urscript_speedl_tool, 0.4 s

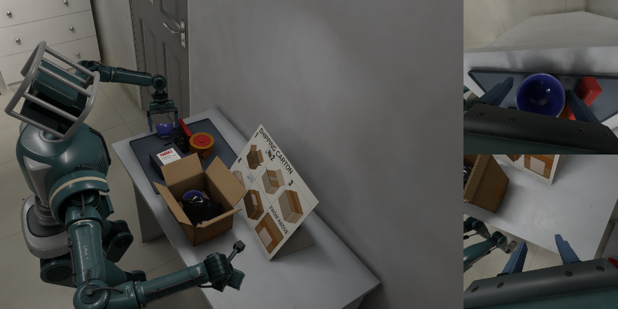R 47 1142 652, 16 91 39, 92 1 -40, 56. L -242 1283 1486, 10 92 -38, 97 0 26, 106. Base. Camera 1327, 4 70 72, 100 -5 0

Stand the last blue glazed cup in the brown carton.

speedl(in_tool([0.000, 0.000, 0.000, 0.00, 0.00, 0.00]), a=5) # right
rq_move(125) # right
speedl(in_tool([0.001, -0.001, 0.000, -0.01, 0.02, 0.00]), a=5) # left
rq_move(23) # left
set_base([0.000, 0.000, 0.000])
